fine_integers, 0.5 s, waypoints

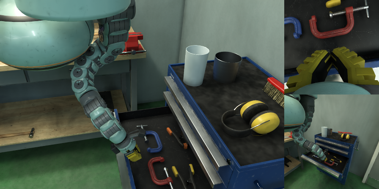R 281 -169 130, 51 -2 -86, -6 -100 -1, 0. Camera 143 -827 894, 19 80 -57, 97 -23 1
28145,-16896,13011,30239,-910,8211,0

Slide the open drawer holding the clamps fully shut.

17745,-16069,11501,30485,-1546,6852,0
